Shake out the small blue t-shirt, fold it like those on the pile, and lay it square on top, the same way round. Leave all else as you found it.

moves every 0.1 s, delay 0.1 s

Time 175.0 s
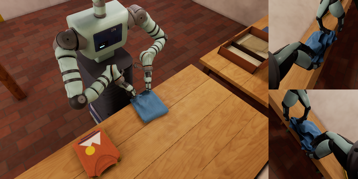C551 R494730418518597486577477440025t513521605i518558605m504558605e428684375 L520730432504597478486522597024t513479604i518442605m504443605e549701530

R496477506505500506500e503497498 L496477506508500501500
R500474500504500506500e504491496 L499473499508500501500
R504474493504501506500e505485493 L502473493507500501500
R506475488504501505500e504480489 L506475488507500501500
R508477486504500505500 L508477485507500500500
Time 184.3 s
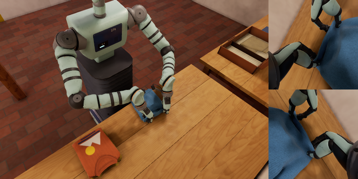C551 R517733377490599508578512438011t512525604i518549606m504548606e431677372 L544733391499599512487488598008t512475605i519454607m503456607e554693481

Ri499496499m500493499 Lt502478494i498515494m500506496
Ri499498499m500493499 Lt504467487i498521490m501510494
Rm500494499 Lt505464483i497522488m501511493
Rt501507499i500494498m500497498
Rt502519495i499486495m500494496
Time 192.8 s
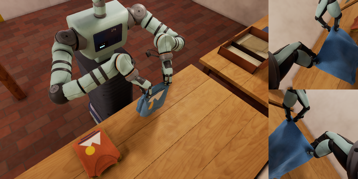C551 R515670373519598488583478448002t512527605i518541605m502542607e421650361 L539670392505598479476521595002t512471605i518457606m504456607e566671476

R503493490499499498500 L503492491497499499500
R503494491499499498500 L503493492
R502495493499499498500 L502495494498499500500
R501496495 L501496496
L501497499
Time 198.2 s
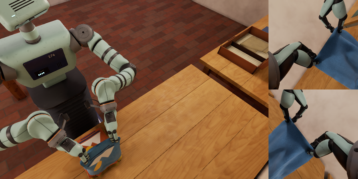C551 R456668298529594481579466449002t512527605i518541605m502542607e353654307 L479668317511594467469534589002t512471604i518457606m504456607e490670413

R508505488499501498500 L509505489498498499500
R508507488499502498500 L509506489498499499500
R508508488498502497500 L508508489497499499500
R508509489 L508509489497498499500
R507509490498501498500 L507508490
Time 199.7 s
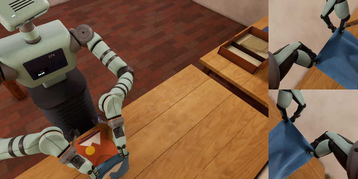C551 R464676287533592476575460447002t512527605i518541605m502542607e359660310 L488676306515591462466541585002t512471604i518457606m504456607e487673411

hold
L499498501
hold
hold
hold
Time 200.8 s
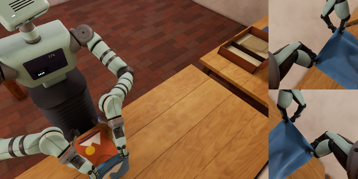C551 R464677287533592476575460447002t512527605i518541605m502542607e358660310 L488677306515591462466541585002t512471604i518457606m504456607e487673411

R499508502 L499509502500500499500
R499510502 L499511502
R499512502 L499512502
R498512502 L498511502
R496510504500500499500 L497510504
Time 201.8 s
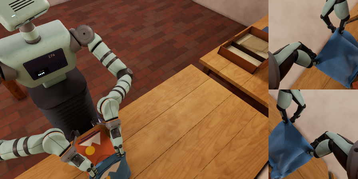C551 R460689293535591476574458448002t512527605i518541605m502542607e354669312 L483689311516591461467542584002t512471604i518457606m504456607e485682416

R489501514 L489501514499500500500
R489501514 L489500514
R489501514499500500500 L489500514
R489499514 L489500515499499500500
R488499514500500499500 L489500515
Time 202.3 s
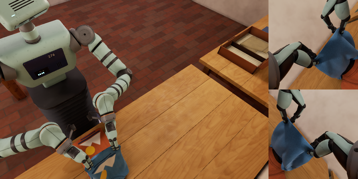C551 R454690300535590475573456448002t512527605i518541605m502542607e348672312 L477690319516590460466543584002t512471604i518457606m504456607e485687422

R488500514 L489500514e501505507
R489501514500501499500 L489500514500500499500
R489501514499501499500 L489501514499500499500
R489502514 L489502513
R490502513499500499500 L490503513499500500500
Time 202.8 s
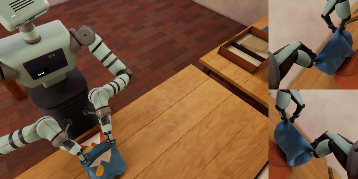C551 R447691307537589474572455447002t512527605i518541605m502542607e343676313 L471691326518589458466545583002t512471604i518457606m504456607e484691426

R490502512e493504502 L490502512499500499500
R491502510e494502501 L492502511499499499500
R493502508499500499500e496503502 L493501509
R495501507 L495501507499500500500
R496500505 L497500505
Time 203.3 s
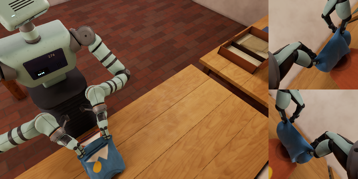C551 R443693313539588472571453448002t512527605i518541605m502542607e340679314 L467693331519588457466547582002t512471604i518457606m504456607e482695430

L498500503
hold
hold
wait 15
R498500503 L498499503
R496501505 L497501505499500500500
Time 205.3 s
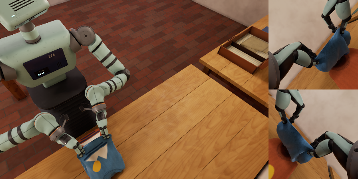C551 R442693313539588472571453448002t512527605i518541605m502542607e339680315 L466693332518588457466547582002t512471604i518457606m504456607e481696431

R495502506499501499500 L496502506
R494503507 L494503508498500499500
R492505509499500499500 L493505510498499499500
R491507511499500498500 L492507511498499499500
R491508511498500498500 L491508511498500499500
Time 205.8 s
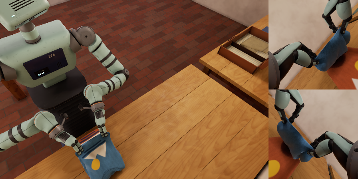C551 R439696317540587471570451448002t512527605i518541605m502542607e337683317 L463696336520587455466549580002t512471604i518457606m504456607e479699434

R491509511 L491508511498500499500
R491510511499501499500 L492509511498499499500e497506512
R491509511499501498500 L491510511497499499500e498505512
R491510511498500497500 L491510511497500499500e496506513
R491511510498500498500 L492511510497500499500e495507513
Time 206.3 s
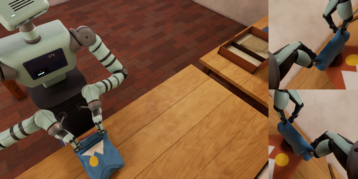C551 R435702322542585468568447449002t512527604i518541605m502542607e332689321 L458702341522584451466554577001t512471604i518457606m504456607e477703441

R492511509498501498500 L492511509497500499500
R492511510498501497500 L492512509497499499500
R492512510498500497500e491506507 L493512510497499499500
R492512509498500498500 L493512510497500499500
R493512508498501498500 L493512509497500499500
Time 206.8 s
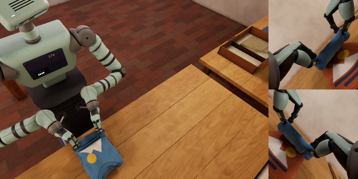C551 R430709327546582465565442451002t512527604i518541605m502542607e327694325 L454709346524581447467558574001t512471604i518457606m504456607e473707448

R493513509498501497500 L493513508497499499500
R493513508498500497500 L493513508497499498500
R493513508498500497500 L493513509497500498500e497502510
R493513508497501497500 L494512508497500499500e498501510
R494512507498500497500 L495512507497500499500e496502509
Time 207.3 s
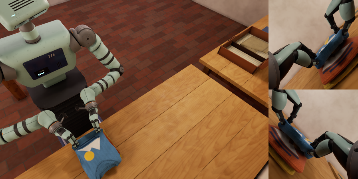C551 R427717331550578461561437452002t512527605i518541605m502542607e322698331 L451717350526577442468563571001t512471604i518457606m504456607e470710455

R495510506498500498500 L496510506497500499500e496502507
R496509505 L496509506498500499500e497502506
R497506504499500499500 L497506504498499499500e498501504
R497504503499500498500 L498504503e498501502
R498503501 L499503502
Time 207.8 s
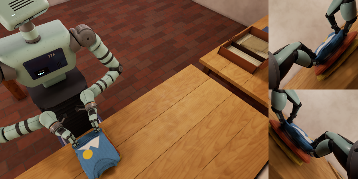C551 R425721334552575459559433454002t512527605i518541605m502542607e319701334 L449721352528574439469567567002t512471604i518457606m504456607e468711458

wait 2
R500501500
hold
R500499500 L500499501
R500498501 L500498501
R499497502500500501500 L500497502
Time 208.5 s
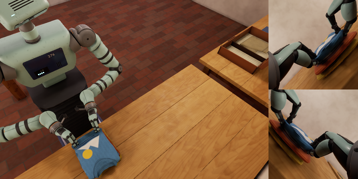C551 R425721334553574458558433454002t512528605i518541605m502542607e319701335 L449721353528574439469567567002t512471604i518457606m504456607e468711459

R499496503 L499496503500501500500
R498497503 L498497504
R497498504 L497499504
R497499505 L497499505
R497500506 L497499505
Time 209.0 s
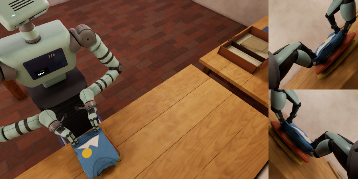C551 R424721335552575458559433454002t512528605i518541605m502542607e318701335 L448721354528574439469567567002t512471604i518457606m504456607e468711460

R497500505e500499499 L498500505
R497500504 L498500504
L498500503
hold
hold
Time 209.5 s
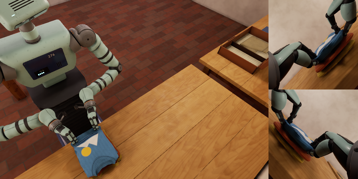C551 R423721337552574458559433454002t512528605i518541605m502542607e318701336 L447721356528574439469567567002t512471604i518457606m504456607e467711461

hold
R499498501501500500500t504531486i497480489m502487492 Lt504470486i497521489m500513492
Rt502517494i499495497m501499497 L499498502t502484494i499508496m500503496
R498497502t501501499i499509500m501509498 L499497502501500500500t501500499i500491500m499492498
Rt500495500i499510500m500512500 L499497502t500506500i499488500m499490498
R499497501t500493500i499513499m500513499 L499497501500499500500t500508501i499485500m499489499
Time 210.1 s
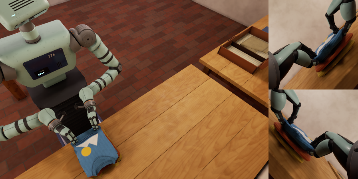C551 R422721337552575459559434453006t513529604i518547606m503547606e317701336 L447721356528575440469567568006t513471604i518452606m504451606e467711462

Rt500493500i500511499m500509499 Lt500508500i499490498m499491499
Rt500497500i500506500m500503499 Lt500503500i500497499m500497500
Ri500501500 Li500502500
Rt500501500 Lt500497500i500499501m500499501
Ri500498500 Lt501492499i500502500m500501500
Lt501487497i500505498m500502499
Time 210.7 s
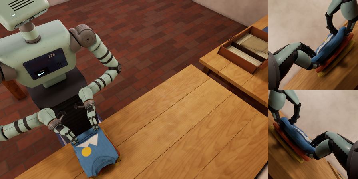C551 R422720337552575459559434453022t512522604i517557605m503557605e317701336 L446720356528575440469567568022t512478604i517443606m504443605e466711461

Lm500503499
Rt500502500m500499500 Lt500495499i500502500
Rt501507499i500497499m500497499 Lt500501500i500499500
Rt501508498i500496499 Lt499503501m500500501
Rm500497499 Li500499500
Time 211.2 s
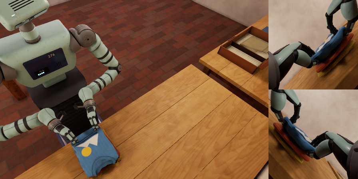C551 R422720337552575459559434453019t513525604i517555605m503556605e317701336 L446720356528575440469567568010t513468603i517445605m503445604e466711461

Rt500501500i500499500m500499500 Lt500503501
R499499502t500497501i500501501 L499499502i500498501
R498499503 L498499504t500502501
R496498505 L496499506
R493498507 L494498508
